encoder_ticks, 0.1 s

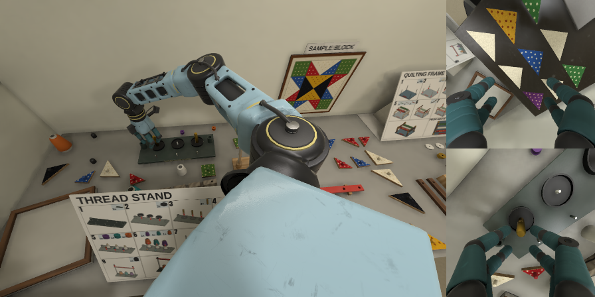R joints 85 44 -108 61 97 -69 -158, 570 -356 71, 0 0 -100, -99 11 0, 28, tips 19 -22 131, 19 22 131, -19 22 131, -19 -22 131. L joints 122 69 -107 108 -76 98 121, 434 316 313, 0 0 -100, 13 99 0, 80, tips 18 48 131, 19 -48 131, -19 -49 131, -19 48 131. Torso joints 737. Base. Head -64 52. Camera 87 -67 630, 27 -55 -79, -90 -44 0
3013,2549,818,2740,3154,1262,254,28,19,-22,131,19,22,131,-19,22,131,-19,-22,131,3431,2834,831,3281,1187,3166,3430,80,18,48,131,19,-48,131,-19,-49,131,-19,48,131,737,0,0,2048,1324,2641

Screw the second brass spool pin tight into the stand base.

3013,2550,818,2741,3153,1262,247,28,19,-22,131,19,22,131,-19,22,131,-19,-22,131,3431,2834,831,3282,1187,3166,3430,81,18,48,131,19,-48,131,-19,-48,131,-19,48,131,737,0,0,2048,1324,2641
